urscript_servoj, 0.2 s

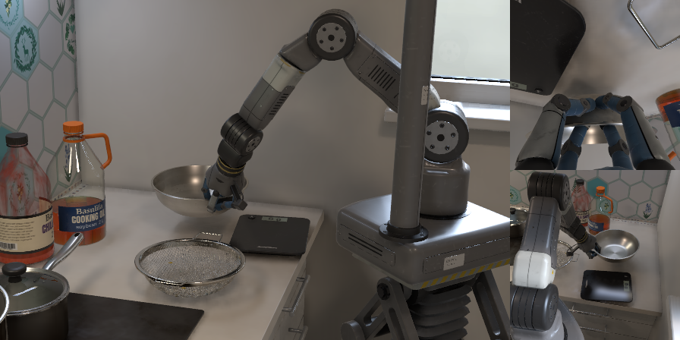R joints -48 44 103 -67 27 69, 406 282 947, 53 -4 -84, 67 63 39, 1, tips 0 -8 119, 9 0 121, 0 6 123, -6 0 123. Torso joints 305. Camera -1138 1142 1587, 81 -50 -30, -52 -85 2
servoj([-0.8338, 0.7643, 1.8020, -1.1692, 0.4740, 1.1995])
rq_move(253)
set_thumb([0.000, -0.008, 0.119])
set_index([0.009, 0.000, 0.121])
set_middle([0.000, 0.006, 0.123])
set_ring([-0.006, 0.000, 0.123])
set_torso([0.305])

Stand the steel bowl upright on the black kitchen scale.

servoj([-0.8887, 0.6694, 1.9995, -1.2223, 0.5054, 1.4454])
rq_move(255)
set_thumb([0.000, 0.009, 0.107])
set_index([-0.024, 0.002, 0.090])
set_middle([0.000, -0.031, 0.086])
set_ring([0.029, 0.002, 0.088])
